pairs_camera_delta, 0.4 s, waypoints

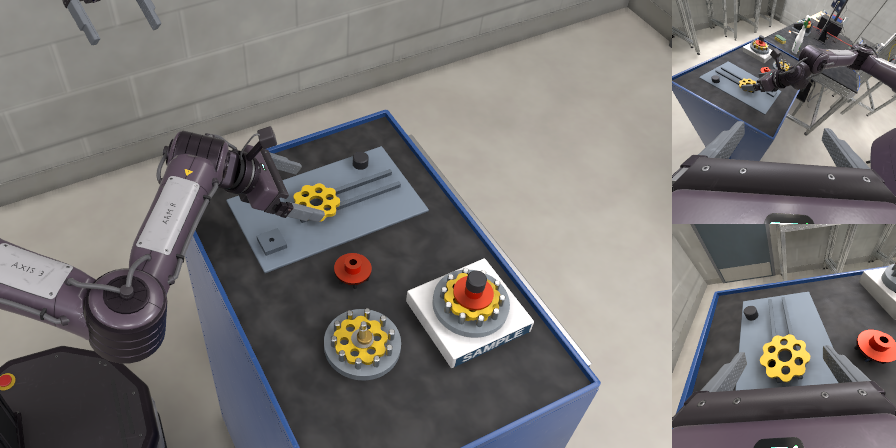R -55 -58 1339, 73 18 66, 36 72 -59, 108. L -352 -326 1283, 49 87 -2, -67 37 -65, 110. Base. Camera 1055, 1 -64 -77

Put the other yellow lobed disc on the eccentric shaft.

R: position x=+1 y=+1 z=-1 rotation rx=+0.1 ry=-0.2 rz=-0.4 | L: position x=+0 y=+0 z=+0 rotation rx=+0.1 ry=+0.0 rz=-0.1 | base forward=+0 left=+0 turn_left=+0.0
